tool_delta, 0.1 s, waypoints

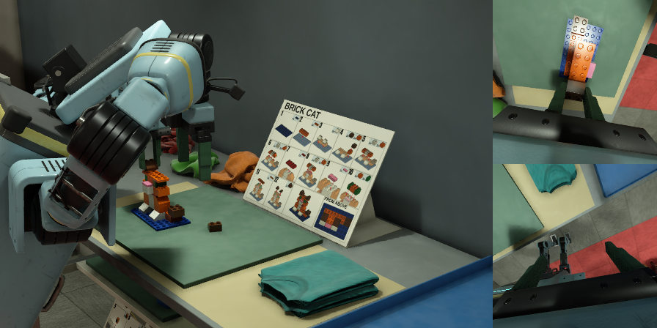R -104 473 1438, 0 100 0, 38 0 -92, 110. L -261 663 2031, 0 100 0, -86 0 -52, 31. Base. Camera 1613, 0 31 95, 100 1 0

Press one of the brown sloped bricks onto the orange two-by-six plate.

L500501506500500500469 B500500500
